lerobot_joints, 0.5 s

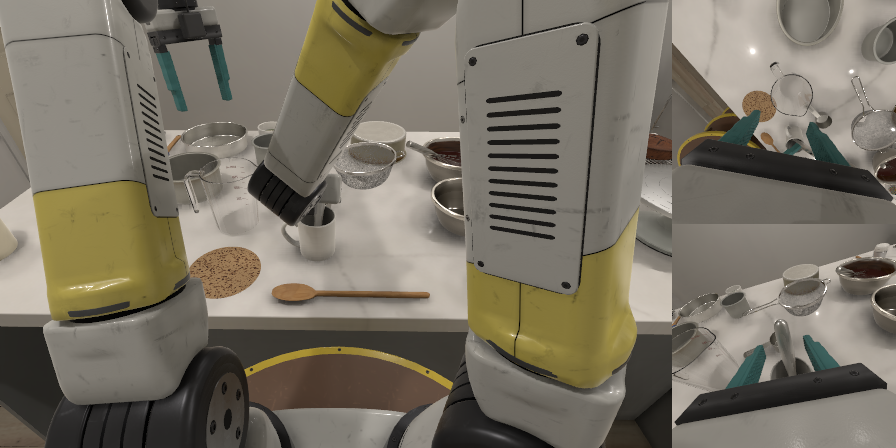R joints -58 17 -15 138 -109 45 144, 540 47 150, 85 -8 -52, -9 -100 0, 65. L joints 0 27 -12 60 1 98 34, 607 260 302, -10 -10 -99, 71 -71 0, 80. Camera -49 2 506, 80 1 -60, 1 -100 0
{"right_j1.pos": -58.3, "right_j2.pos": 17.4, "right_j3.pos": -14.8, "right_j4.pos": 138.5, "right_j5.pos": -108.9, "right_j6.pos": 44.9, "right_j7.pos": 144.5, "right_grip.pos": 59, "left_j1.pos": 0.0, "left_j2.pos": 26.5, "left_j3.pos": -12.1, "left_j4.pos": 60.4, "left_j5.pos": 0.9, "left_j6.pos": 98.4, "left_j7.pos": 34.3, "left_grip.pos": 73}

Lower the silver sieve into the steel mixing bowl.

{"right_j1.pos": -60.8, "right_j2.pos": 2.2, "right_j3.pos": -13.1, "right_j4.pos": 144.1, "right_j5.pos": -95.8, "right_j6.pos": 45.9, "right_j7.pos": 128.3, "right_grip.pos": 59, "left_j1.pos": -0.1, "left_j2.pos": 26.6, "left_j3.pos": -12.1, "left_j4.pos": 60.5, "left_j5.pos": 0.9, "left_j6.pos": 98.2, "left_j7.pos": 34.4, "left_grip.pos": 73}
